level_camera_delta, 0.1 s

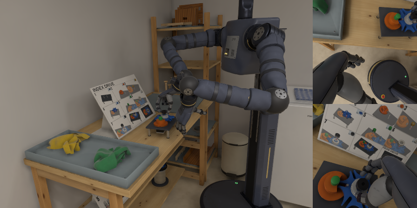R 23 416 1212, -12 97 -19, -84 0 54, 36, tips 15 21 124, 24 72 125, 7 72 125, -10 40 66, -21 39 59. L 144 376 943, 60 64 47, 77 -63 -13, 96, tips 15 12 123, 21 -106 124, 4 -106 125, -13 -107 122, -28 -104 102. Base. Camera 1375, -1 30 96, 100 5 0

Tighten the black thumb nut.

R499500500500450500501t500500501r500500500l499500500 L500500500 B500500500
